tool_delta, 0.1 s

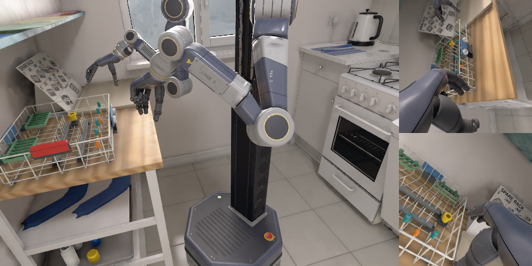R -461 329 1083, -29 95 -10, -90 -31 -30, 96, tips 15 -12 123, 21 106 124, 4 106 126, -12 107 122, -27 101 104. L -167 304 661, -19 97 -17, 67 0 -74, 54, tips 15 -13 125, 24 -81 125, 6 -81 125, -10 -40 66, -21 -39 60. Base. Camera 1328, -3 50 87, 100 6 0

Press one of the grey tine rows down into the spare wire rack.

R469477483498500500500t500500500i500500500m500500500r500500500l499503498 L499500497500500500512t500509500i500491500m500491500r500500500l500500500 B500500500
